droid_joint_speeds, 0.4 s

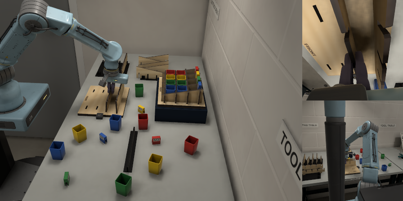R joints 25 41 41 101 -48 65 -77, 557 24 63, -9 0 -100, 100 -1 -9, 5. Torso joints 487. Base. Camera 783 -1057 731, -3 83 -55, 100 5 2

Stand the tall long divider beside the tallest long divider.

[0.03, -0.09, -0.01, 0.21, -0.02, -0.35, 0.23, 1.00, 0.000, 0.000, 0.000, 0.000]
